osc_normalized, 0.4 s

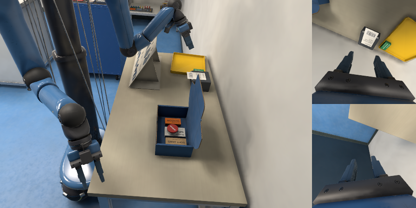R 664 -127 1032, 57 -2 -82, 3 100 0, 44. L 205 592 1150, 38 32 -87, -87 44 -21, 62. Base. Camera 1038 -158 1677, -62 41 -67, 51 86 6

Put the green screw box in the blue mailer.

[0.000, 0.000, 0.000, 0.000, 0.000, 0.000, 0.07, -0.510, 0.490, 0.185, 0.086, -0.108, -0.029, -0.31, 0.000, 0.000, 0.000]
